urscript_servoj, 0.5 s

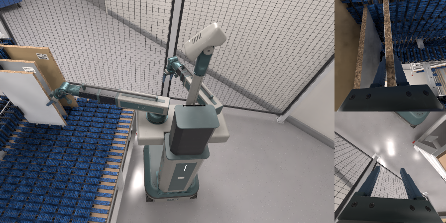R joints -25 30 38 0 -80 0, 513 45 791, 16 7 -98, -41 91 0, 60. L joints 77 97 97 -2 -48 3, 220 905 847, 13 65 -75, -98 20 0, 18. Torso joints 536. Camera -801 306 2076, 60 -14 -79, -10 -99 10
servoj([-0.4336, 0.030, 0.038, -0.0020, -1.3956, 0.0059]) # right
rq_move(65) # right
servoj([1.3360, 0.097, 0.097, -0.0345, -0.8406, 0.0514]) # left
rq_move(196) # left
set_torso([0.536])

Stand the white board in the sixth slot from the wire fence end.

servoj([1.3374, 0.116, 0.116, -0.0335, -0.8721, 0.0465]) # left
rq_move(254) # left
